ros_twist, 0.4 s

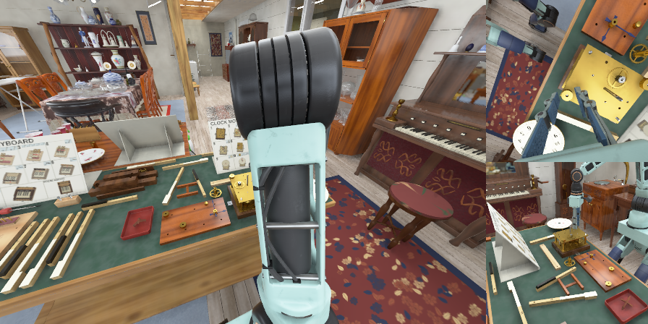R 416 -161 121, 0 0 -100, 77 64 0, 39. Base. Camera 2 103 603, 76 -30 -58, -37 -93 0

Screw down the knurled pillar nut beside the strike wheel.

twist: {linear: {x: 0.000, y: 0.000, z: 0.000}, angular: {x: 0.00, y: 0.00, z: 0.00}}
gripper: {position: 0.000}
cmd_vel: {linear: {x: 0.000, y: 0.000}, angular: {z: 0.000}}
